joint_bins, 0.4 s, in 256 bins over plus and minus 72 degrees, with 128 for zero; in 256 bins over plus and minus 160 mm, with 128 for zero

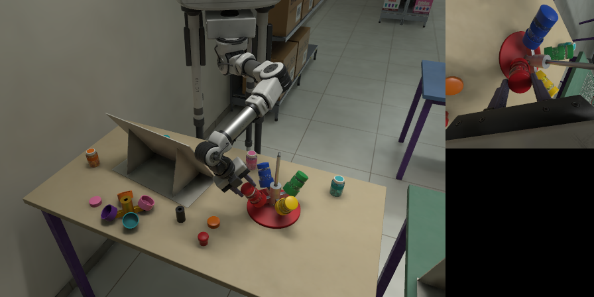R joints -24 102 114 82 87 101 -68, 780 -8 140, -15 56 -82, -22 79 58, 45. Torso joints 680. Base. Camera 1608 -149 926, -80 6 -59, 9 100 -2

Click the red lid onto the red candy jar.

127 127 129 129 129 127 128 82 128 128 128 128
